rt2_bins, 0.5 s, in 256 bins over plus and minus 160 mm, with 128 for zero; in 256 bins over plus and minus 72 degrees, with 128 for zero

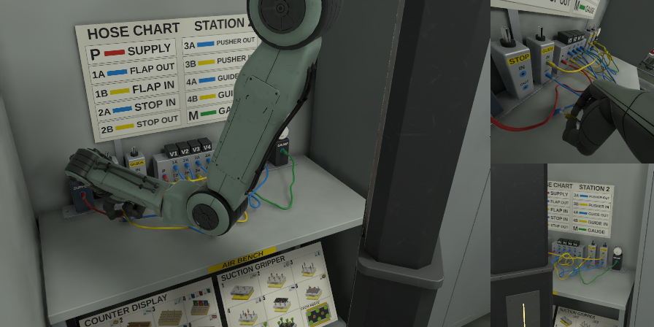R 575 -187 54, 30 -8 -95, -55 -83 -10, 0, tips 25 44 128, 25 68 130, 8 54 76, -14 52 67. Base. Camera -57 642 733, 28 -84 -46, -95 -32 0

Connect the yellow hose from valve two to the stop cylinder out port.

0 158 97 124 129 129 112 255 128 130 127 129 126 126 128 128 128 128 128 128 128 128 128
